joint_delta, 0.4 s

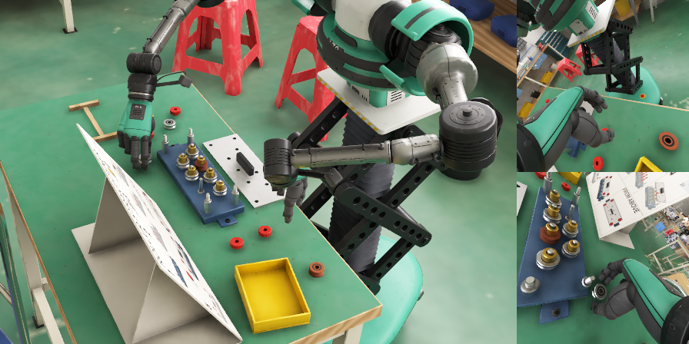R joints 75 48 -85 90 87 -43 -19, 550 -128 15, 0 0 -100, 56 83 0, 44, tips 15 18 124, 24 76 125, 6 76 125, -10 40 66, -22 39 60. L joints 102 68 -108 104 125 -85 -105, 374 255 93, 0 0 -100, 71 71 0, 41, tips 15 -18 124, 24 -75 126, 7 -75 125, -10 -40 66, -21 -39 60. Torso joints 244. Base. Camera 997 1161 1053, -40 -67 -62, -88 48 5

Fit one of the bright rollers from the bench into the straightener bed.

R500501500501499500501490t500505500i500495500m501495500r500500500l500500500 L500500500500500500500501t500500500i500500500m500500500r500500500l500500500 B500500500
